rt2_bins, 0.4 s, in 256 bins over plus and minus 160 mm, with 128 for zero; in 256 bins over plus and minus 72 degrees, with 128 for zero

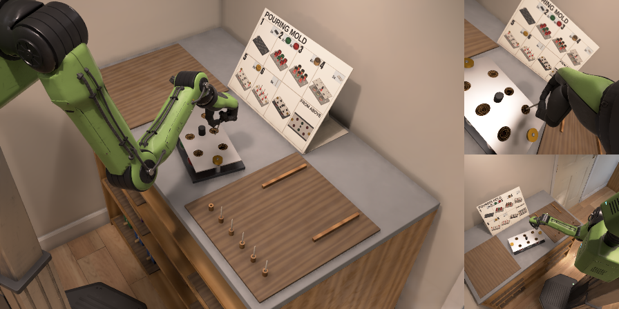R 494 -288 142, 0 0 -100, 91 -41 0, 0, tips 17 37 106, 19 52 108, 7 43 71, -10 41 63. Base. Camera -515 -819 1120, 65 32 -69, 45 -89 1

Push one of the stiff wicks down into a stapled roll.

0 134 130 128 128 128 129 255 128 128 128 128 128 128 128 128 128 128 128 128 128 128 128
